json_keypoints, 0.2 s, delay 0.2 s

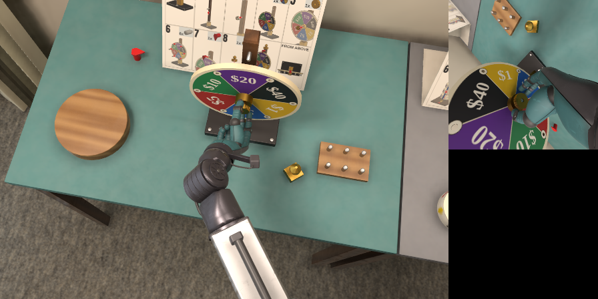R 811 113 230, 96 -27 0, -7 -25 -97, 42, tips 15 19 122, 24 77 123, 6 76 123, -8 28 68, -17 31 60. Base. Camera 422 194 1131, 32 -3 -95, -11 -99 0
{"arm": {"points": [695.8, 145.9, 229.4, 813.3, 120.8, 260.2, 809.1, 105.0, 199.9], "thumb": [15.4, 19.1, 122.2], "index": [23.5, 76.8, 123.0], "middle": [5.6, 76.5, 123.0], "ring": [-7.8, 28.3, 67.6], "little": [-17.2, 30.7, 59.5]}, "base": [0.0, 0.0, 0.000]}

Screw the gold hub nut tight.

{"arm": {"points": [696.8, 147.4, 230.0, 820.1, 140.8, 241.9, 803.6, 85.8, 217.1], "thumb": [15.4, 17.9, 122.2], "index": [24.0, 76.1, 123.0], "middle": [6.6, 76.7, 123.0], "ring": [-8.5, 30.9, 75.8], "little": [-17.9, 31.0, 68.9]}, "base": [0.1, 0.1, 0.000]}
